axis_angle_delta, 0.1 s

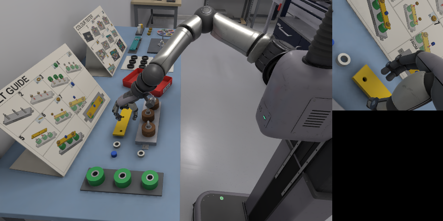R 552 -83 888, 0 0 -100, 100 6 0, 40, tips 12 13 105, 20 66 105, 5 65 105, -8 34 54. Base. Camera 374 466 1396, 5 -77 -64, -100 -9 3

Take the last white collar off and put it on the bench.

position: -2.9 -5.7 1.5; rotation: 0.02 0.01 -1.00 3.5; gripper: 4.0; thumb: 0.0 0.0 0.0; index: 0.0 0.0 0.0; middle: 0.0 0.0 0.0; ring: 0.0 0.0 0.1
base: 0.0 0.0 0.0
